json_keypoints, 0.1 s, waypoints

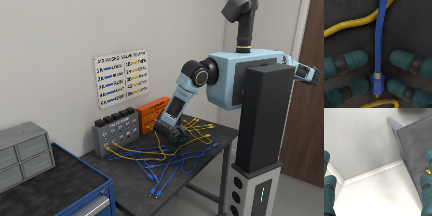R 302 -365 1031, 0 0 -100, 0 100 0, 112, tips 19 -66 131, 19 66 131, -19 66 131, -19 -66 131. L 361 156 817, -1 0 -100, 17 99 0, 21, tips 19 19 108, 19 -18 108, -19 -18 107, -19 18 107. Base. Camera -719 779 1549, 83 -41 -37, -45 -90 -2
{"right": {"points": [301.6, -365.3, 1151.1, 302.2, -431.0, 1031.0, 301.6, -299.3, 1031.2], "thumb": [18.6, -66.0, 131.1], "index": [18.6, 65.9, 131.1], "middle": [-18.6, 65.9, 131.1], "ring": [-18.6, -65.9, 131.1]}, "left": {"points": [361.8, 156.0, 937.3, 364.5, 176.2, 817.3, 357.5, 135.8, 817.3], "thumb": [18.6, 19.4, 108.4], "index": [18.6, -17.9, 107.5], "middle": [-18.6, -17.9, 107.2], "ring": [-18.6, 18.2, 107.3]}, "base": [0.0, 0.0, 0.000]}

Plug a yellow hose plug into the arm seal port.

{"right": {"points": [300.3, -365.3, 1151.8, 301.3, -430.7, 1031.5, 301.1, -299.0, 1032.0], "thumb": [18.6, -65.8, 131.2], "index": [18.6, 65.7, 131.2], "middle": [-18.6, 65.7, 131.2], "ring": [-18.6, -65.7, 131.2]}, "left": {"points": [361.2, 156.0, 929.1, 364.7, 177.8, 809.0, 357.2, 133.6, 809.2], "thumb": [18.6, 20.4, 109.2], "index": [18.6, -20.5, 108.8], "middle": [-18.6, -20.6, 108.6], "ring": [-18.6, 21.2, 108.5]}, "base": [-0.1, -0.3, 0.000]}
